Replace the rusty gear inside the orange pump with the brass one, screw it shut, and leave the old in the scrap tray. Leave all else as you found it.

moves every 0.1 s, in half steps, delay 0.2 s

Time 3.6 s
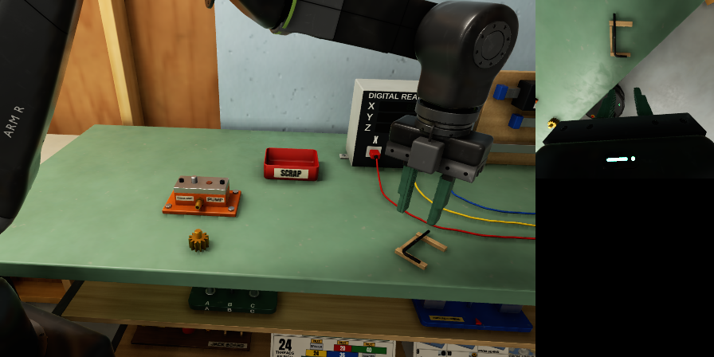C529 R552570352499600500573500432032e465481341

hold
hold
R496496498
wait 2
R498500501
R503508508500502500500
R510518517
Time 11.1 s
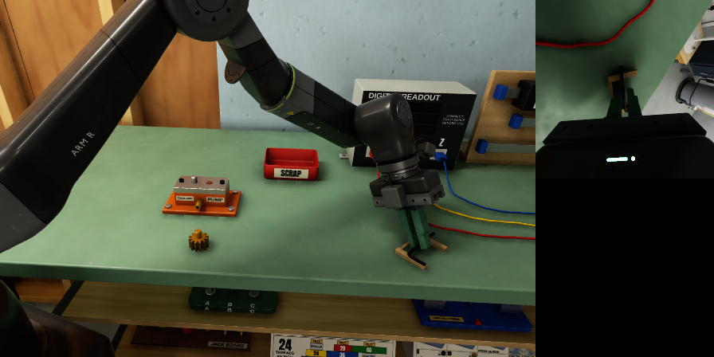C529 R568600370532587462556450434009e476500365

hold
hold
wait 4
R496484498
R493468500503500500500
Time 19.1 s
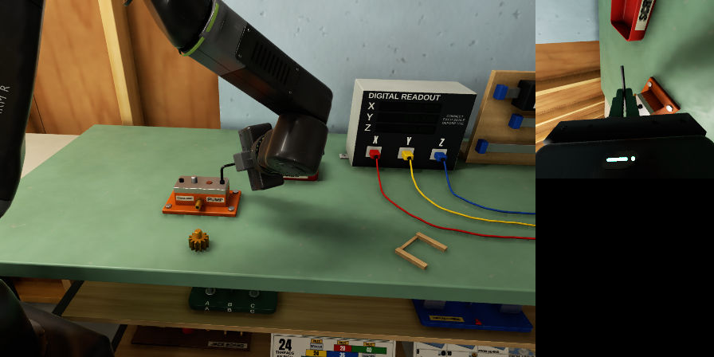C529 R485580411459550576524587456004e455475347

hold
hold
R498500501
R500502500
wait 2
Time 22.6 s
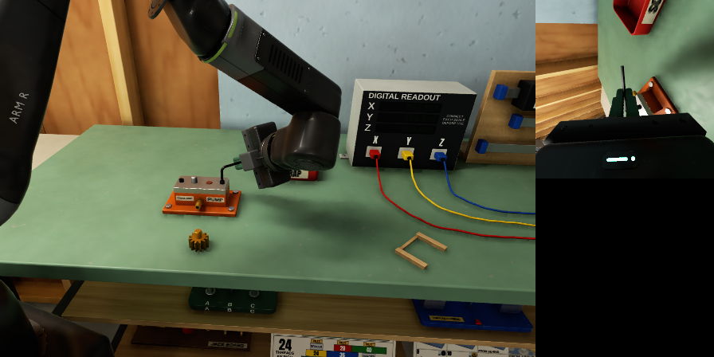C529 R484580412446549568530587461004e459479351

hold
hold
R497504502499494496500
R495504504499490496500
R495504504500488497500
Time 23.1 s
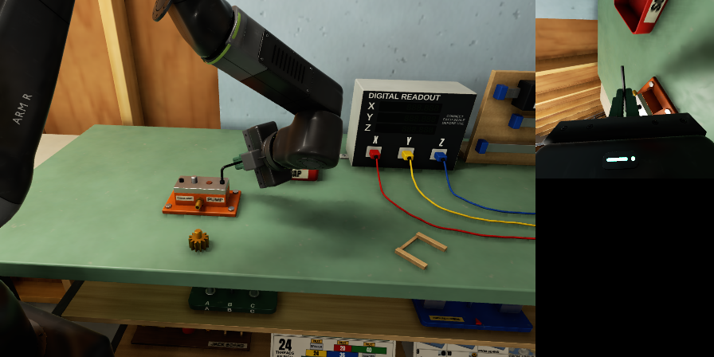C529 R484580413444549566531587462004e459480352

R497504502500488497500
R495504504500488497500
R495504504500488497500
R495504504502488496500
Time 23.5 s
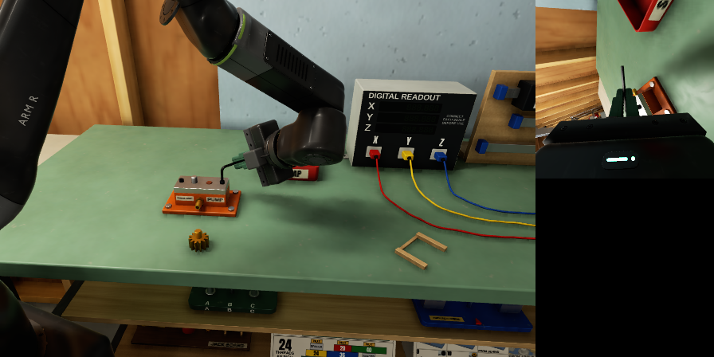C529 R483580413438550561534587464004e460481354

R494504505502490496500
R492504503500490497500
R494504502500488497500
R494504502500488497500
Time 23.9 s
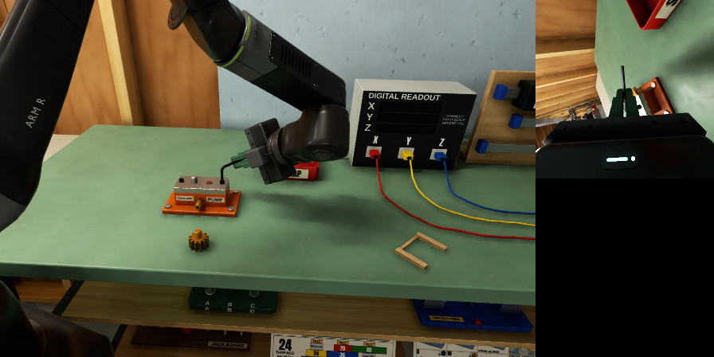C529 R482580414433550556537587467004e461483356

R494504502500488497500
R494504502502488496500
R496504501502488496500
R494504502500488497500
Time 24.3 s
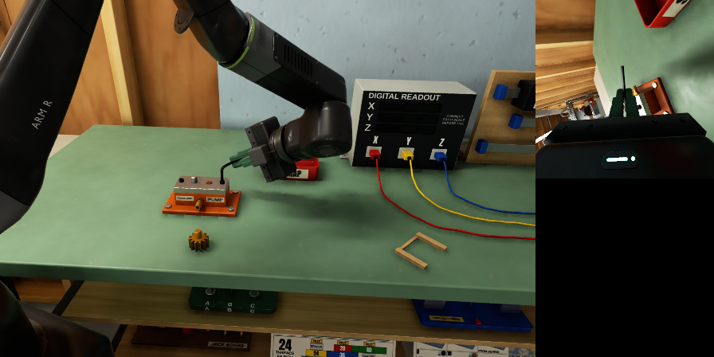C529 R481580414429550549540587470004e462484358

R494504502500488497500
R494504502500488497500
R494504502500490497500
R494504502502490496500
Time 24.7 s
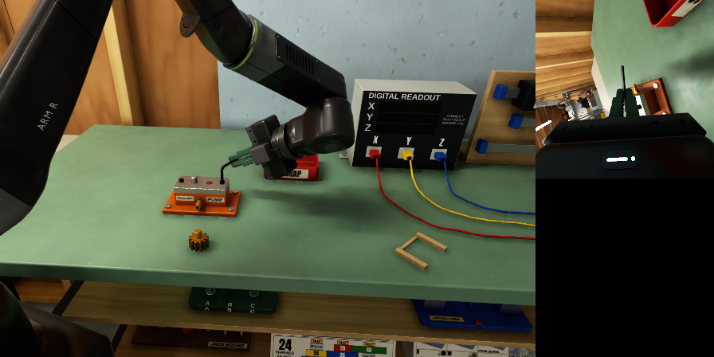C529 R481580415425550543542587474004e463486361

R494502502503488498500
R494504502502488499500
R494504502500488497500
R494504502502488496500
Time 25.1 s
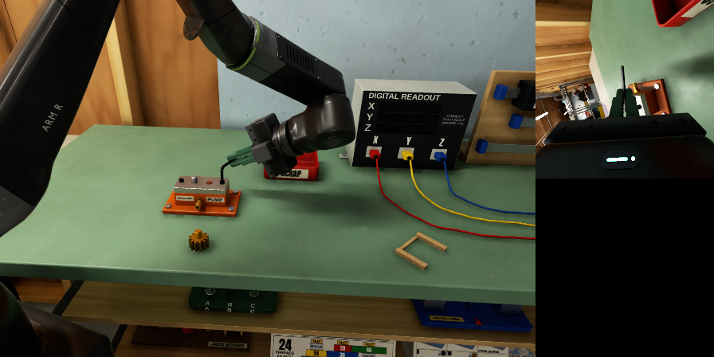C529 R480580415421550537544587478004e463488363

R494504502503490498500
R496504501503494498500
hold
hold
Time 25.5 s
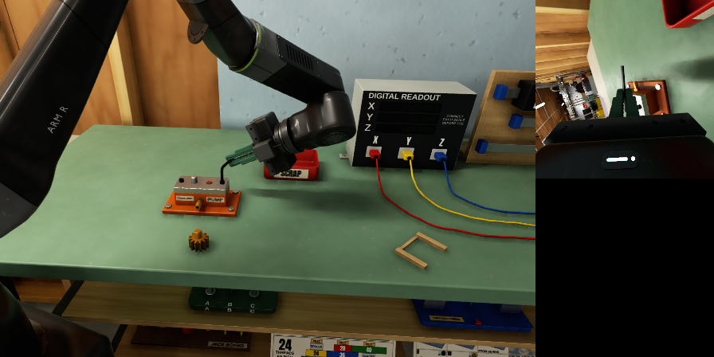C529 R479581415418550530546587481004e464489365

R498500501
R498498501
R498492501
R498486501
R498482501
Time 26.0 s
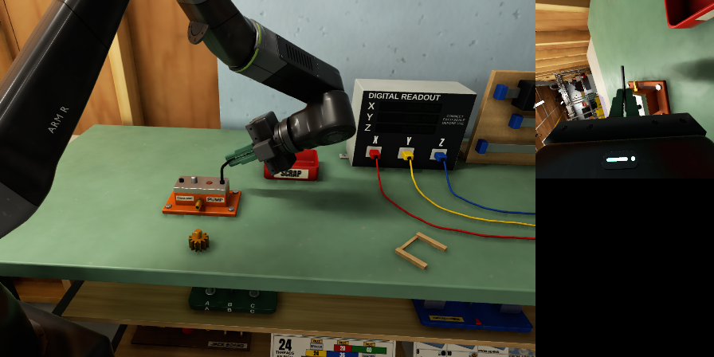C529 R479580415418550529547587482004e464489365

R497484500
R498488497
R498492497
hold
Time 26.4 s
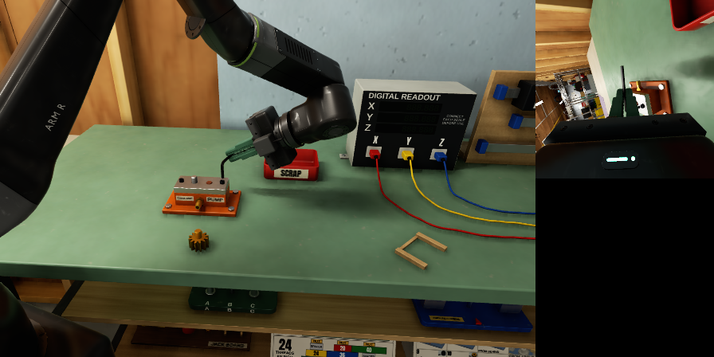C529 R479578416419550530547586483004e462488365

hold
hold
R492498499500504500500
R487498499500512500500
R483496497500518500500
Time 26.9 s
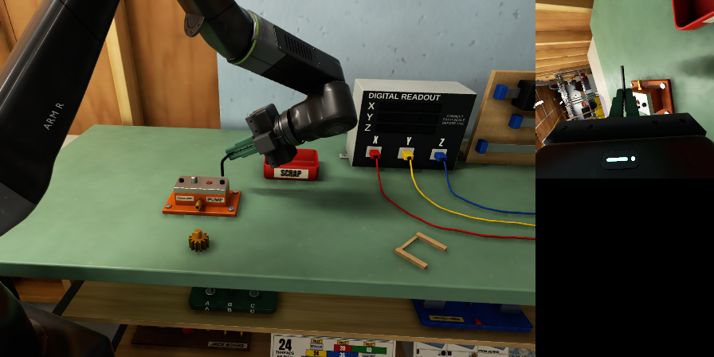C529 R479577415419550529547586483004e462487364

R482496496500522500500
R479498495499526498500
R479498495500526500500
R478498494500524500500
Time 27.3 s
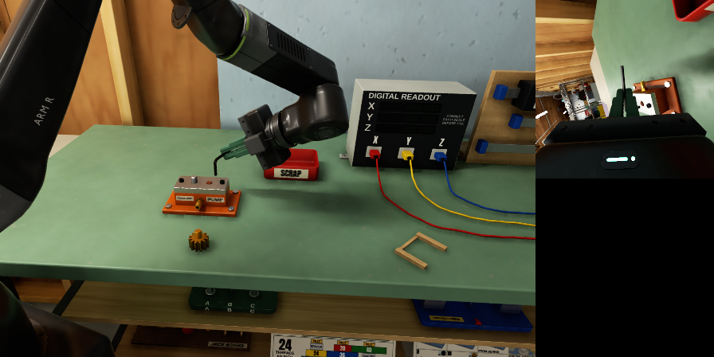C529 R476577415423550539544587477004e459483361

R481498494500524500500
R481496494500526500500
R481498494500526500500
R479498495500526500500
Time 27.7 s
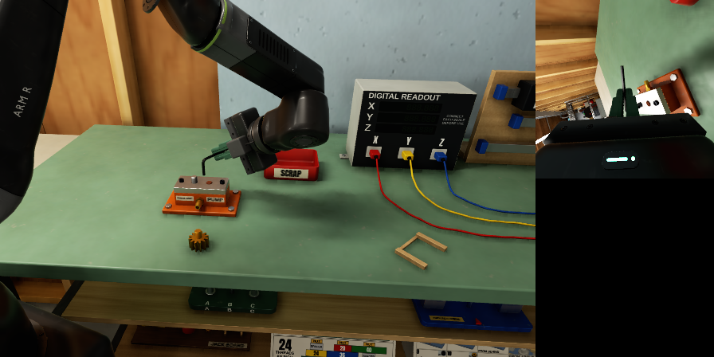C529 R472576414432550553539587469004e454478355

R479498495500524500500
R479500495499524498500
R479502495499526498500
R481504494500526500500
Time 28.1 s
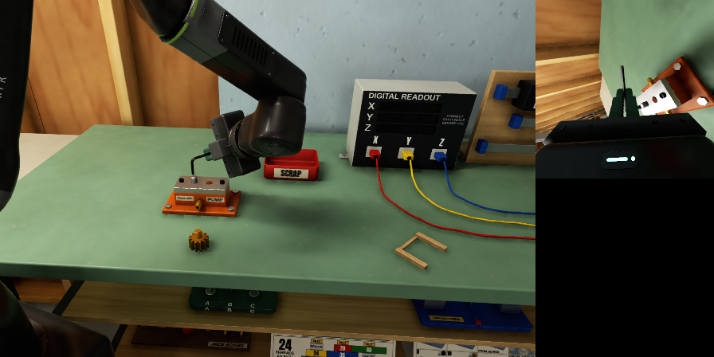C529 R468576414443550565532587462004e448473350

R485508493500524500500
R491508494500518500500
R494506495500512500500
R495502496
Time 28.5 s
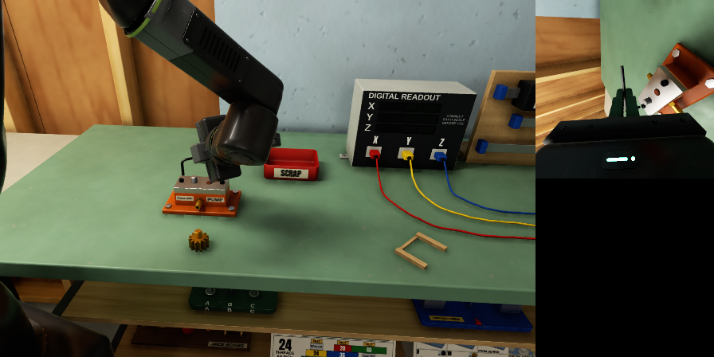C529 R464578413457550575524586456004e442469346

hold
hold
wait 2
R499502498502500499500
hold
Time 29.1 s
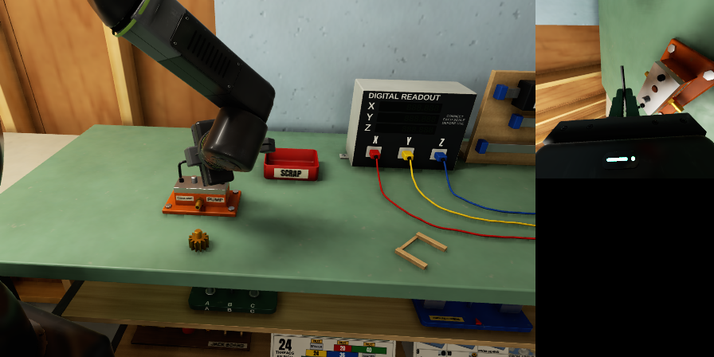C529 R464579412461550577522586454004e441468345

R499502498
R499502498
hold
R498502501
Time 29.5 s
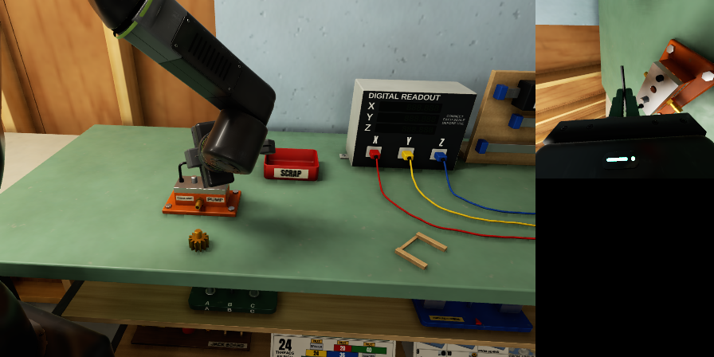C529 R464579412461550577522587455004e442469345

R498500501
hold
hold
hold
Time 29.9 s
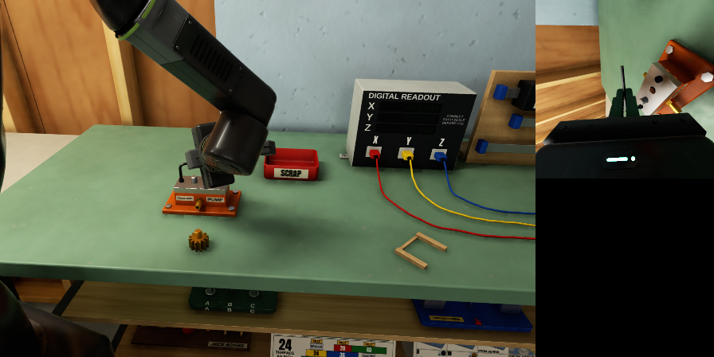C529 R464580412461550577522587455004e443469346

R499500498
R499502498
R497502500
R497502500
R497502500
R499502498
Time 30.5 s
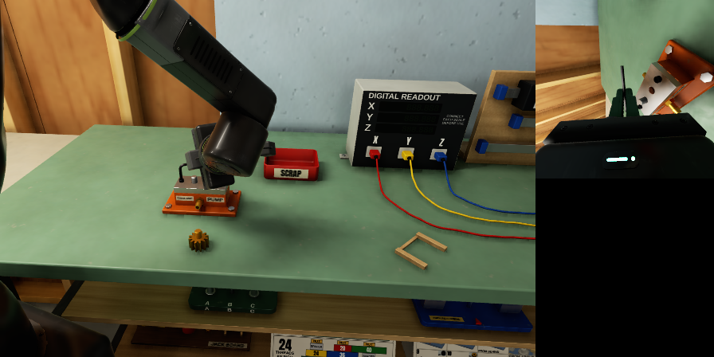C529 R464580412461550577522587455004e443469346

R499502498
hold
R497502500
hold
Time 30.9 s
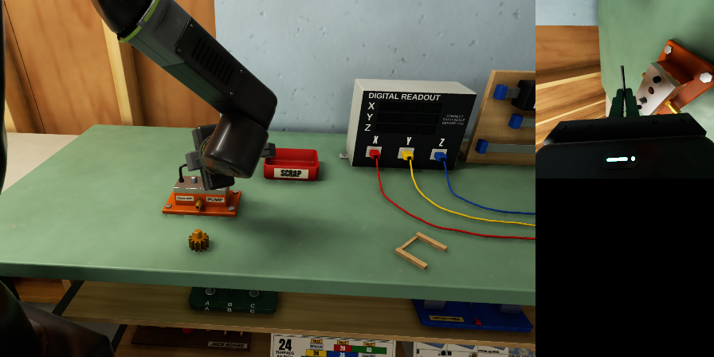C529 R464580412461550578521587455004e443469346

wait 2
R496502501499496498500
R497502502499492498500
R495502504500492500500
R495502504502492499500
R496502501500494497500
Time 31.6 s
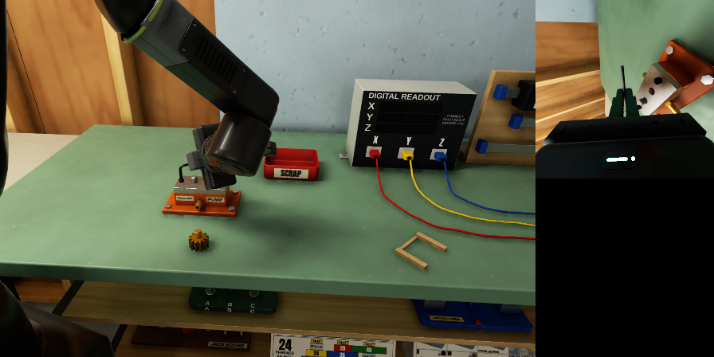C529 R464580412458550576523587456004e444470347

hold
hold
R496502501499496498500
R495504504499492498500
R495504504499490498500
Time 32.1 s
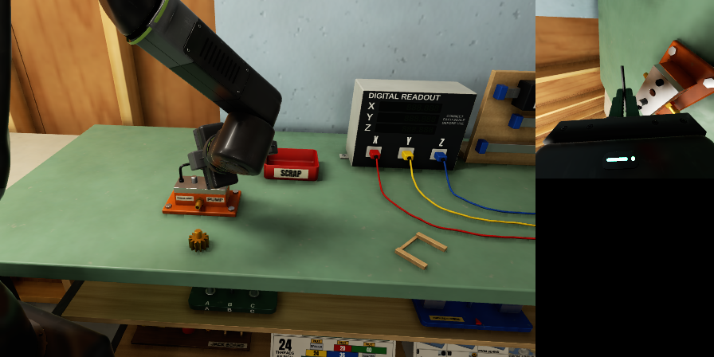C529 R464580413456549575524587457004e445470347

R495502504500490497500
R496502501
hold
hold
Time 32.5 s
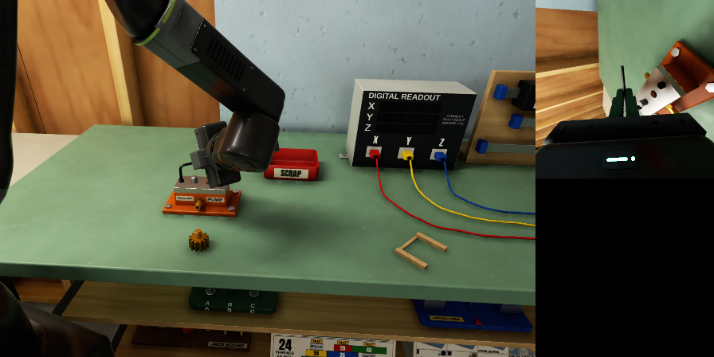C529 R463580413451550572527587458004e446471349

R496504501500496500500
R497504502500492500500
R495504504499490498500
R495504504499490496500
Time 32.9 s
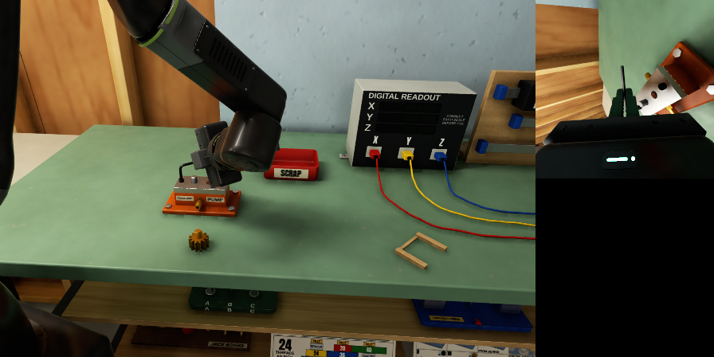C529 R463580413449549571527587459004e446472349

hold
hold
hold
R496504501500496497500
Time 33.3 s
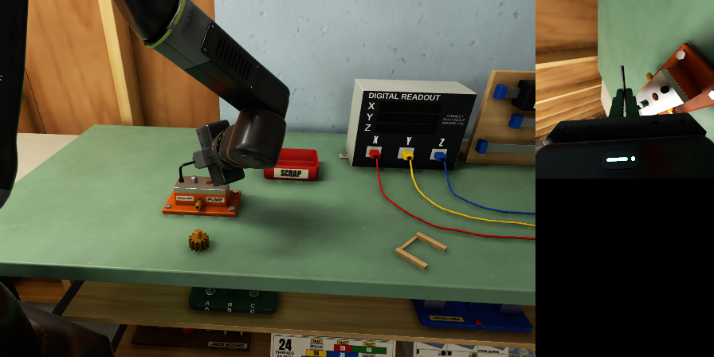C529 R463580414446549568530587461004e447473351

R496504501500492497500
R496504501499490498500
R496504501499490498500
hold
hold
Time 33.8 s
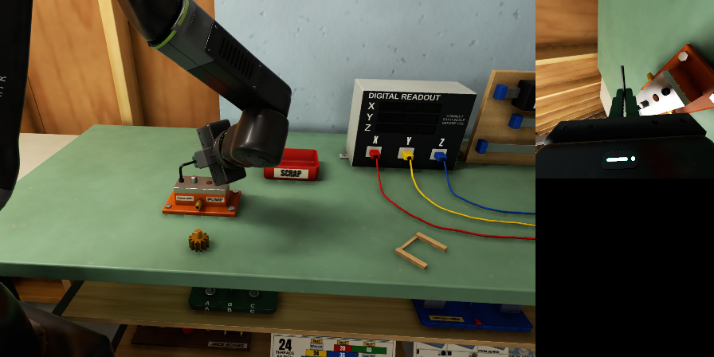C529 R462580414443549565531587462004e448473352

hold
R496504501500492497500
R492504503500484497500
R492504503499480496500
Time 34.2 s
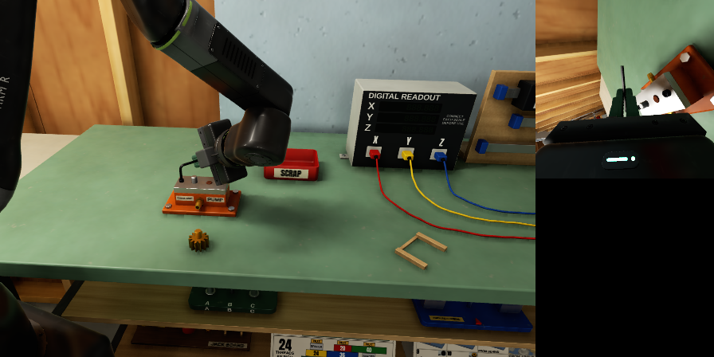C529 R462580414441549564532587463004e449474352

R492504503500480497500
R492504503500482497500
R491504504500482497500
R491504504500480497500
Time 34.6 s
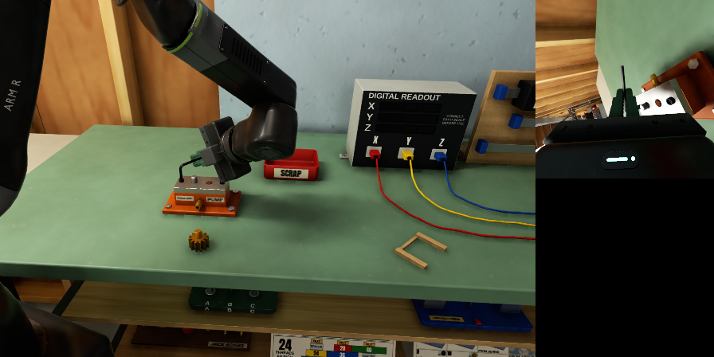C529 R461581415432549555537587468004e450476356

R492504503500480497500
R492504503502482496500
R492504503502484496500
R494504502500490497500
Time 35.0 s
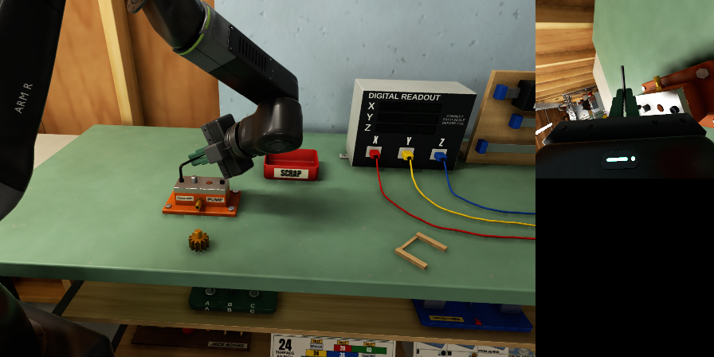C529 R460581416425549544541587473004e452478360

hold
hold
R497498500
R497490500
R497482500
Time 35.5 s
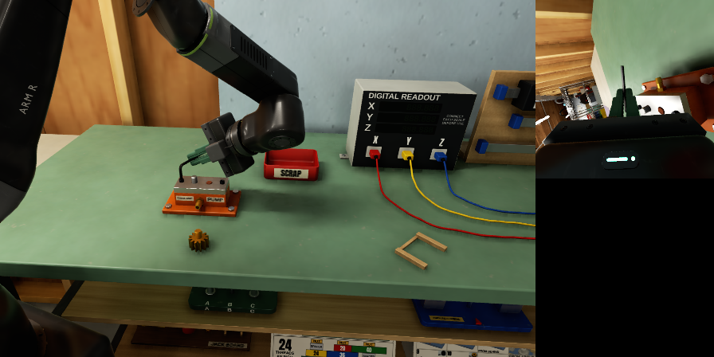C529 R459581416423550540543587475004e452479362

R499478498499500496500
R504484499495504489500
R511492502490508483500
R516496501488508479500
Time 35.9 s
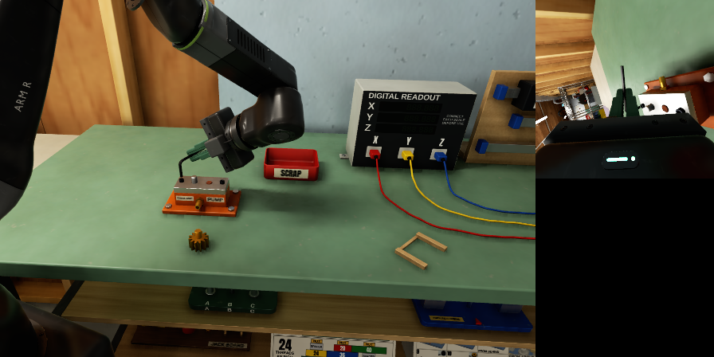C529 R459578416424551540545586475004e450477360

R516496501485508479500
R516496501485510479500
R516496501486510478500
R517496500486508478500
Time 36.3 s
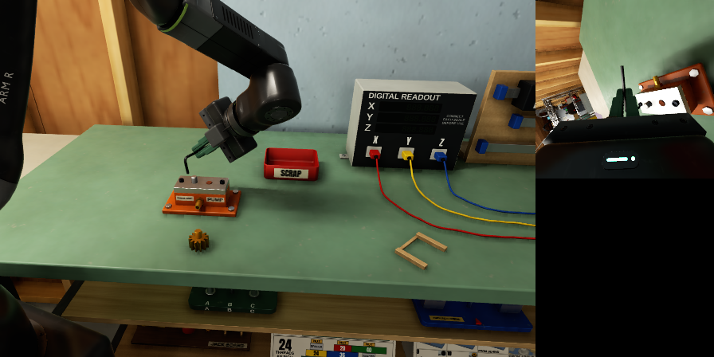C529 R463577417434565539554576465004e444473357

R517496500486508478500
R516496501486510478500
R516494501486510478500
R514494499486508478500
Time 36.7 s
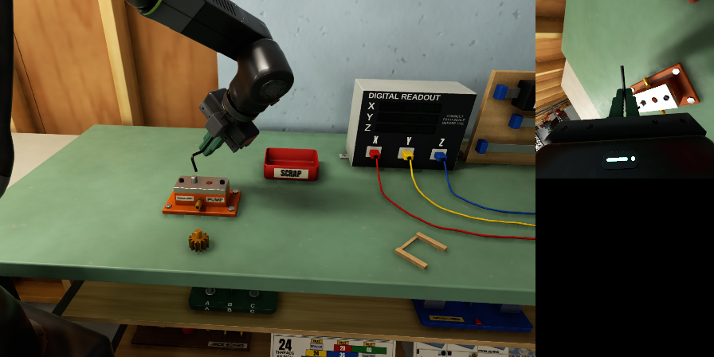C529 R467576417448578535563562453004e437470355

R515494497486508478500
R510496497488508484500
R506496498493504490500
R502498499496502495500
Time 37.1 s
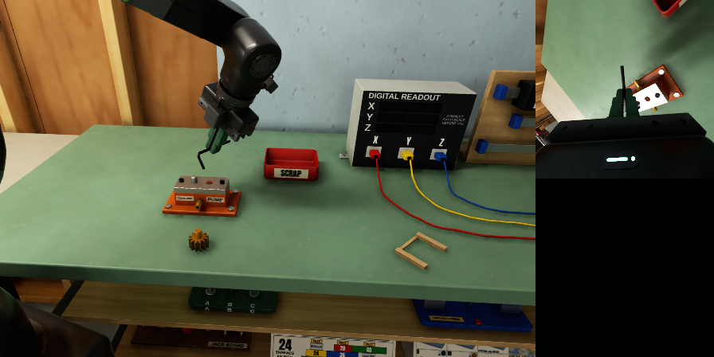C529 R471575417465589529568546443004e431468354

hold
hold
hold
hold
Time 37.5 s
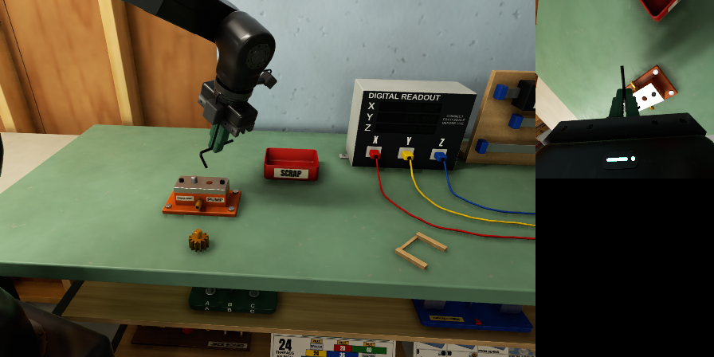C529 R472575417469591526569540440004e430467353

hold
R500500497
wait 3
R513500491496500495500
R533500481493502490500
R556504472489504488500
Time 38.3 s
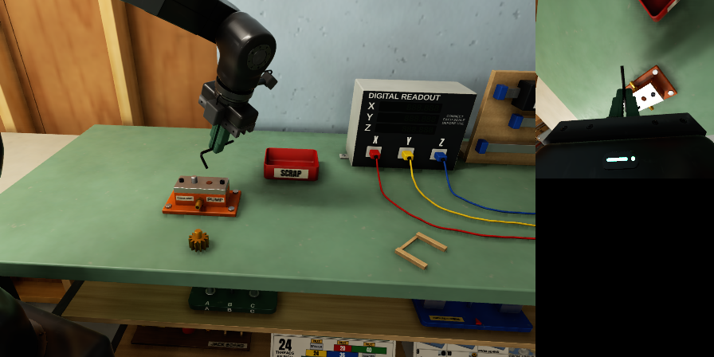C529 R472575417469591526569540440004e430467353

R573506464485504486500
R581504461483504483500
R580502460484506482500
R578502461484506482500
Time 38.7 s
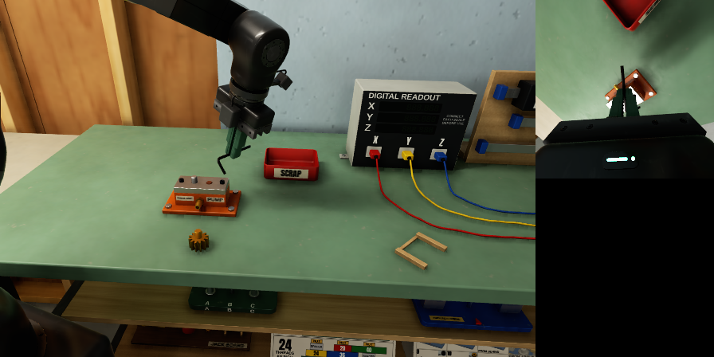C529 R483576411477595519570530435004e433468354

R577504459482504481500
R577504459482504481500
R577502459484504482500
R577502459484504482500
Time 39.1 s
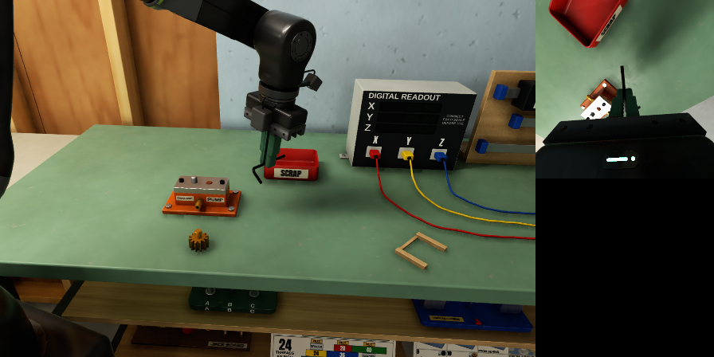C529 R501577402490599507571512430004e439471356

R578502458483506483500
R580500460483506483500
R580500460484504482500
R577504464484504482500
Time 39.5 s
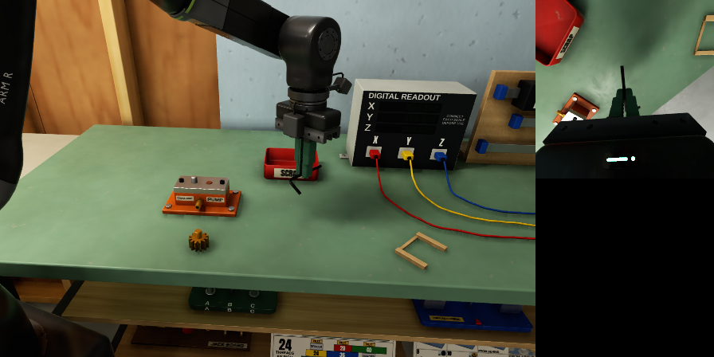C529 R518578393503600495568494427004e446474357

R577510464483504483500
R573518464484502485500
R571522466485500483500
R571524466487500485500
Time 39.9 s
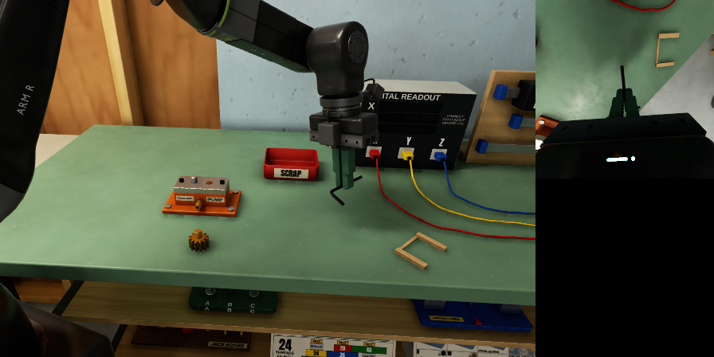C529 R536579385514597482564477427004e454480360

R573526464485502486500
R571530466485502486500
R568534471488500487500
R563536474489500488500
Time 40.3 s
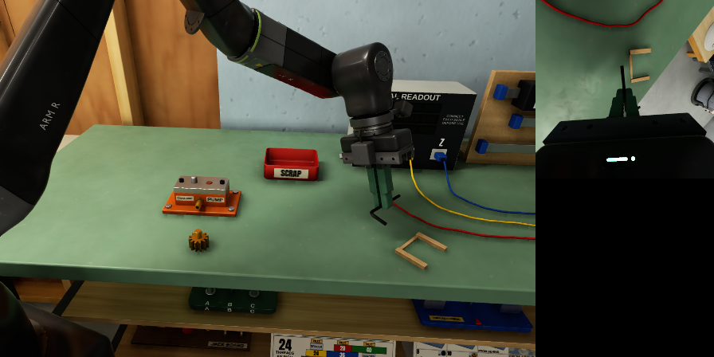C529 R553585377524593471560463430004e464487362

R554536479490500490500
R531534488493500493500
R509528496
R498514501
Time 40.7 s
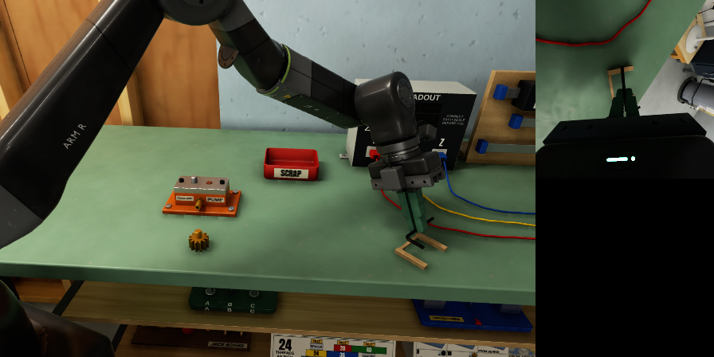C529 R567593371531588463557452433004e474497364

R497504500
hold
hold
hold
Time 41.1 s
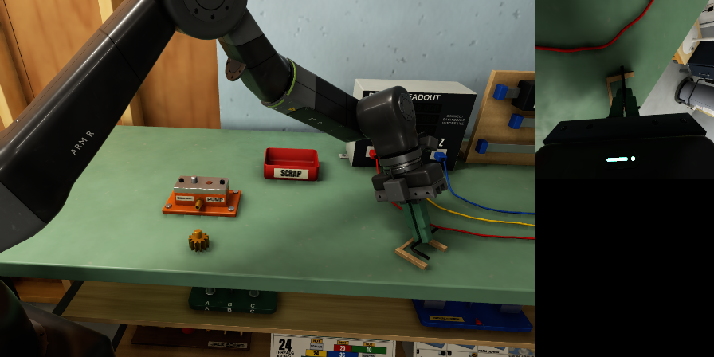C529 R568597371532587462556450434004e476500365

hold
hold
R496496501
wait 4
R496500498
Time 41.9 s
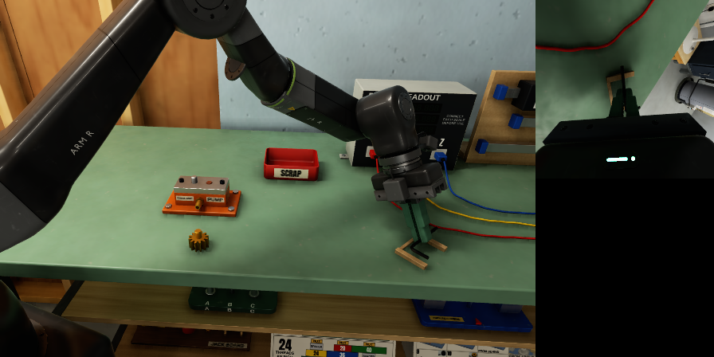C529 R568597371532587462556450434004e475500365

R496502498
R496502498
R496504498
R496504498
R496504498
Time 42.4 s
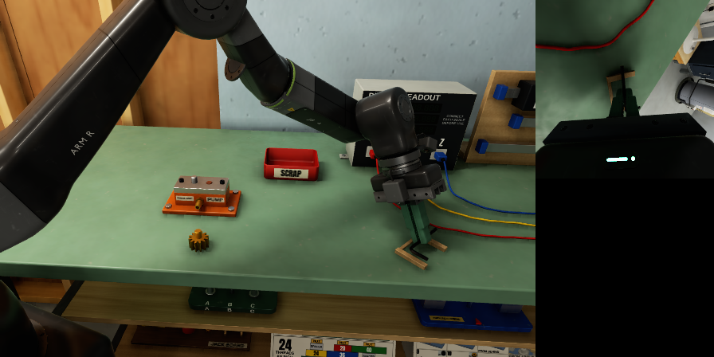C529 R568597371532587462556450434004e476500365

R496504498
R499502498
R499500498
R499500498
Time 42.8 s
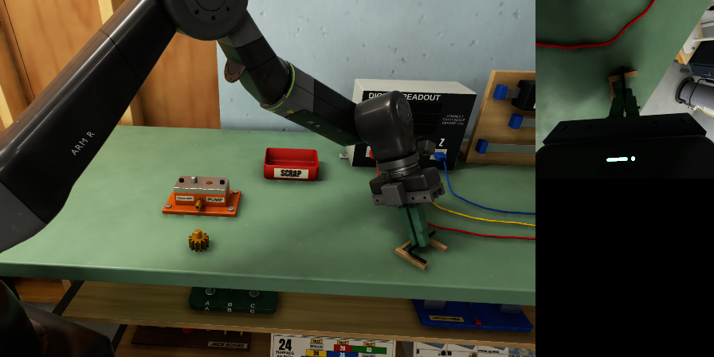C529 R568599371532587462556450434004e476500365

hold
hold
hold
R497498500502500499514
